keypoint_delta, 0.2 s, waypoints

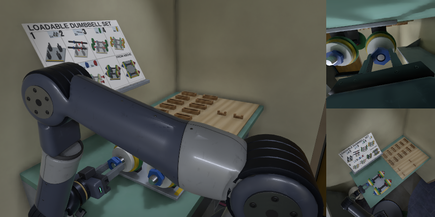R -171 435 609, 55 0 84, -82 18 54, 46. Base. Camera 517, -1 37 93, 100 3 0

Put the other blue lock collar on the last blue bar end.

R501499501493522504510476494 B500500500
